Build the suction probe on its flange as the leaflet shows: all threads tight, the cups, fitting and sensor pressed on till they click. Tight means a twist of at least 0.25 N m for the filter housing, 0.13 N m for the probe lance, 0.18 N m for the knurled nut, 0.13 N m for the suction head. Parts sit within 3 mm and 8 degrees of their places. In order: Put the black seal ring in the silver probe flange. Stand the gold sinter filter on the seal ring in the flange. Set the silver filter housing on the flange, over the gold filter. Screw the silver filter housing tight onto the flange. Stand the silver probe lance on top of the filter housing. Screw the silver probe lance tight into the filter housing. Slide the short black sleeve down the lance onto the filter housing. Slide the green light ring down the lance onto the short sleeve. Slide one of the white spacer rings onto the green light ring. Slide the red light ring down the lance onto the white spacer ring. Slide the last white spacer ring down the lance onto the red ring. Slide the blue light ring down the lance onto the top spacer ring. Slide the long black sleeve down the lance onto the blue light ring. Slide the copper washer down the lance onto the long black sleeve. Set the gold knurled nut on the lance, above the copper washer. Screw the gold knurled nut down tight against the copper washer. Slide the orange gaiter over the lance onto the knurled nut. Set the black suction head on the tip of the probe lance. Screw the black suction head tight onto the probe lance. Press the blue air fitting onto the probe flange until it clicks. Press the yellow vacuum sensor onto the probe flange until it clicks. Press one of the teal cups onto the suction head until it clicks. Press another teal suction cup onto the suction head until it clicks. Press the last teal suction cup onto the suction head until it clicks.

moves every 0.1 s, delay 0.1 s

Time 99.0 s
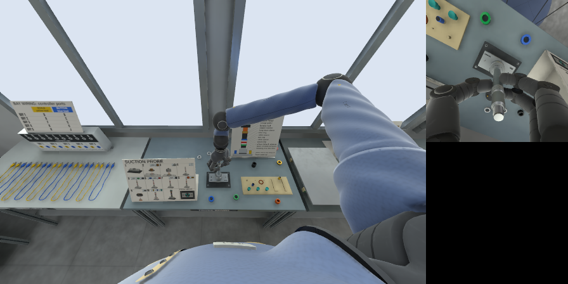C549 R508694367499600500405499468008t500482658i515513660m485512661e607567369 E491548

R500499499500550500500
R500499499500549500500e505509496
R500499499500549499500
R499499499500549499500e503508498
R499499498500549500500
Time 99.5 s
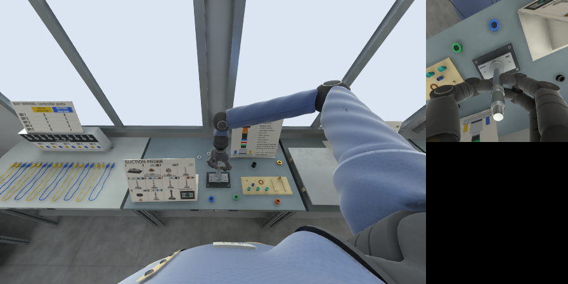C549 R508694367500600500416500555008t500481658i515513660m485512660e608573367 E491548

R499499498500550500500
R499499498500546500500e502508497
R499499498500530499500
hold
R499498499500502500500t500505497i500493496m500495498
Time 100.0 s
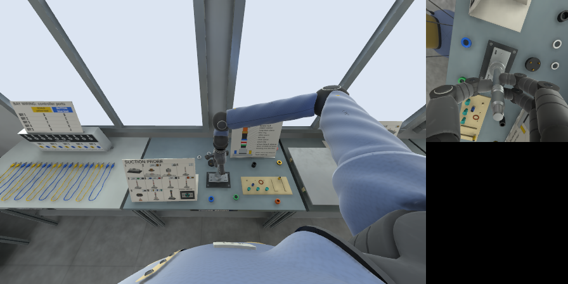C549 R507694366500600500480500598008t500481658i515512660m485512660e609576366 E491548

Rt500504498
Rt500502499i500496498m500497499
R499499499500501500500t500501499i500499499m500499499e499495501
R499499498500503500500t500499500i500501500m500501500e499491502
R499499498500504500500t500498500i500503500m500503500e499490502
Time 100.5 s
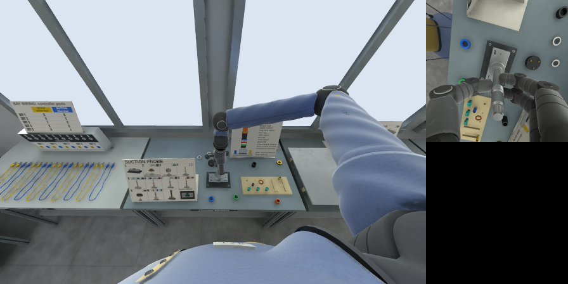C549 R507694366500600500482500598009t500481658i515512660m485511661e609575366 E491548

R499498499500500500500t500497500i500504500m500504500e499490502
R500499499500482500500t500496500i500505500m500505500e498489502
R500499499500462500500t500495500i500508500m500510500
R500498500500452500500t500498500m500508500
R500499499500450500500m500505499
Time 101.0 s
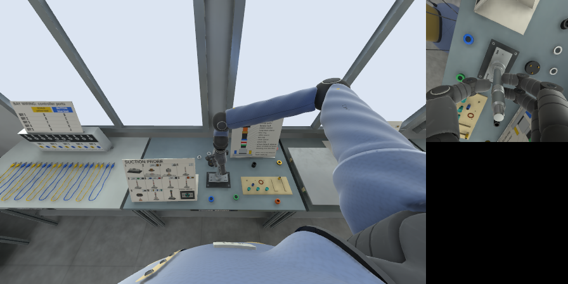C549 R508694366500600500459500591019t500476658i515518660m485518661e607570368 E491548

R500499499500450500500t500501500e499489502
R500498500501450500500
R499498500501450500500
R500499499500450499500e498491502
R500499500500451499500
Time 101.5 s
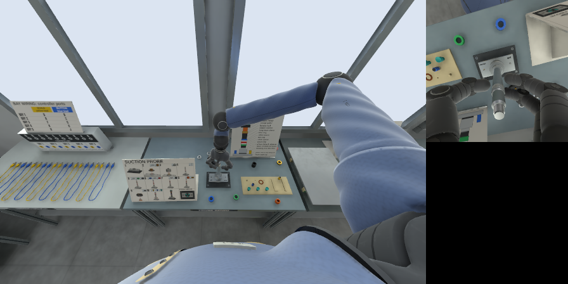C549 R508694367499600500403499523024t500476658i515522660m485523660e606565369 E491548

R498498500500452500500e497490502
R499499499500454500500e501497500
R499498500500454500500
R499498500500453500500
R498499500501452500500
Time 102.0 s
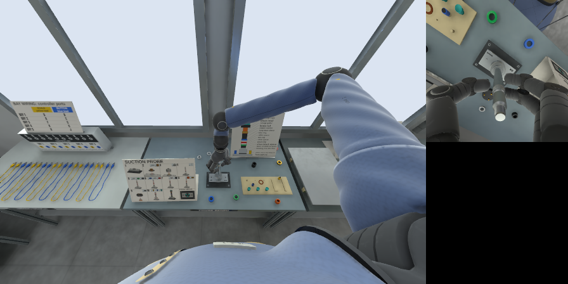C549 R508694367500600500419500441024t500476658i515522660m485523660e604561370 E491548

R498499499501450500500
R498499499500450500500e496490502
R498498499500450500500
R498498499500451500500
R499498498500450500500
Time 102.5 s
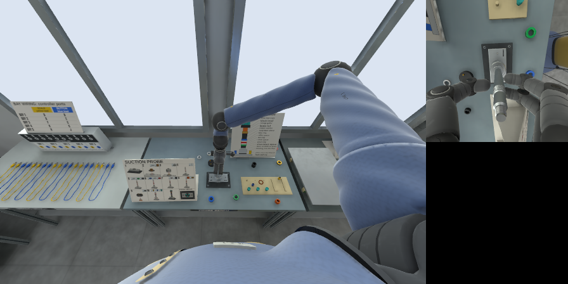C549 R507694367500600500505500400024t500476658i515522660m485523660e601556372 E491548

R499499498500450500500e494486503
R499499498501451500500
R498498499501451500500
R498499497500450500500e493489502
R499499498500450500500
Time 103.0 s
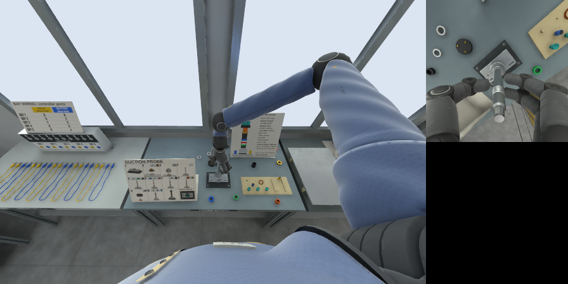C549 R507694367500600500576500436024t500476658i515522660m485523660e598551373 E491548

R499498498500450500500e495488501
R500498498500450500500e495487501
R500499497500450500500
R499498498500451500500e491486502
R499499498500451500500
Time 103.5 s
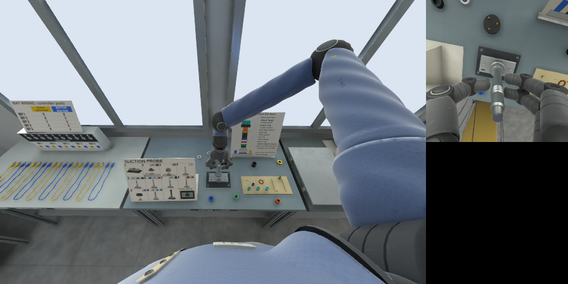C549 R507693367500600500595500530024t500476658i515522660m485523660e592541374 E491548

R499498499500450500500t500503500i500498500m500498500
R500500497500450500500t500505500i500495500m500496500
R501498498500450500500t500505500m500496500e493487500
R501498498500460500500t500504500i500495500m500496500
R500498499500478500500t500499500i500495500m500496500e504501499
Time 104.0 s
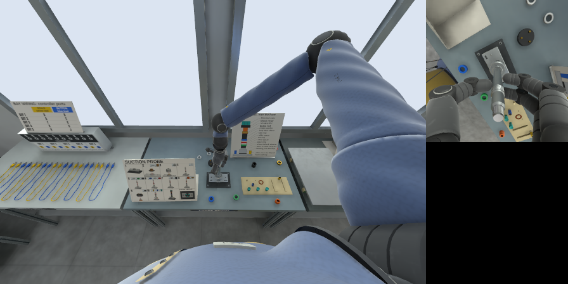C549 R507694366500600500543500590017t500480658i515519660m485520660e588536375 E491548

Rt500498500i500495500m500496500e510509499
R499500499500501500500i500495500m500496500e512514499
R499499499500514500500i500495500m500496500e510513499
R498499499500532500500t500499500i500501500m500496500
R498499499500545500500m500496501
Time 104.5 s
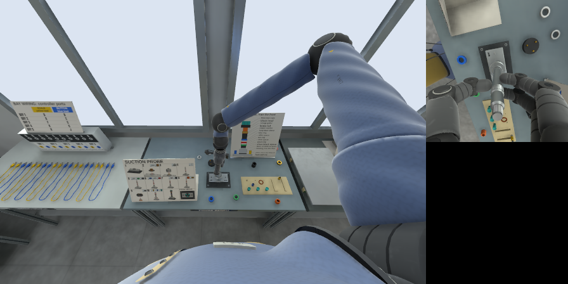C549 R507694366500600500532500595013t500479659i515513660m485514660e590539374 E491548

R498500498500549500500m500495501
R499499499500549500500t500504499i500497499m500499499
R498499500500549500500t500506498i500494498m500498497e507514498
R498499500500550499500t500508496i500492497m500496496
R498498500500550499500
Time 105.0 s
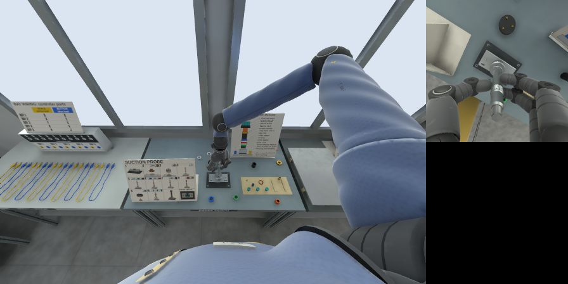C549 R507695367500600500592501538010t500480658i515512660m485512660e595547373 E491548

R499498500500550500500t500506497m500494497e510512498
R499498500501550500500
R499498501500550500500i500494498
R499498501500549500500t500506497
R499498501500549500500e507510497
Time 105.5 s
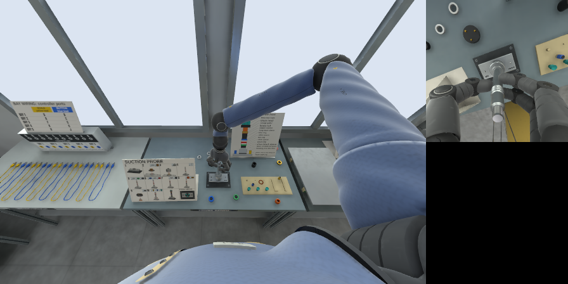C549 R507694367500600500587500450008t500482658i515511660m485513660e599553372 E491548

R499498501500549500500
R499499501500550500500
R500499501500550500500t500506497m500492496
R500499501500549500500e507512496
R500499500500547500500
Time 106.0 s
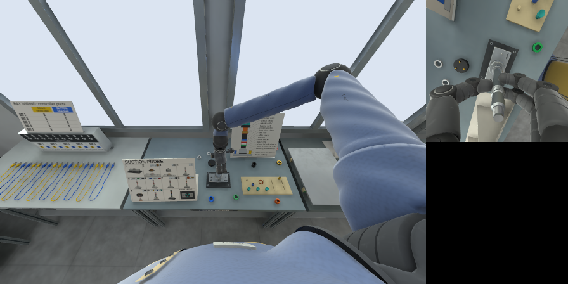C549 R507694367500600499514499401008t500482658i515512660m485513660e603560371 E491548

R500499500500546500500e503503498
R500499500500547500500i500493496e501500499
R500499500500548499500
R500498500500549500500
R500499500501550500500e507511496
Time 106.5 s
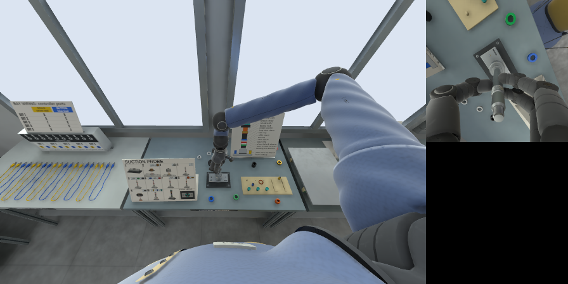C549 R508694367500600499434499425008t500482658i515511660m485513660e604562370 E491548

R500499500501550500500
R500499500500549499500
R500499500500550500500e505508497
R500498499500550500500
R500498499500549500500
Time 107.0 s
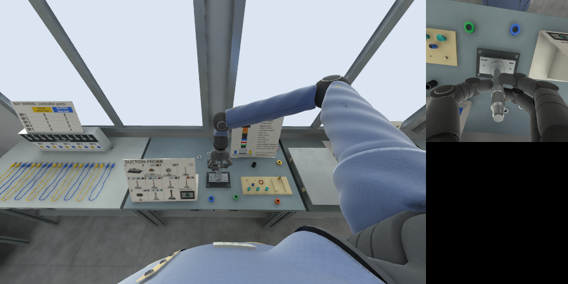C549 R508694367500600500400500506008t500482658i515511660m485513660e607568369 E491548

R500499499500550500500
R500498499500549499500m500493497e504510497
R499498499499549499500
R499499499500550500500e504508497
R499499499500545500500
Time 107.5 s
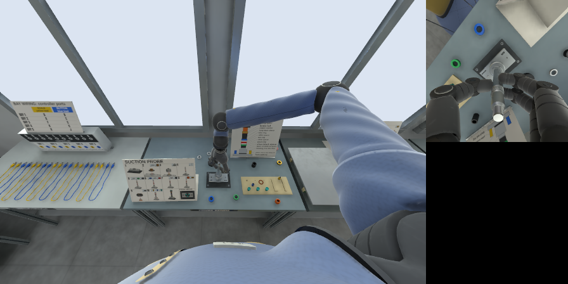C549 R508694366500600500443500582008t500482658i515511660m485512660e608573367 E491548

R499498499500527500500
R499498499500510500500
Rm500495498
hold
Rt500505498i500495497m500496498
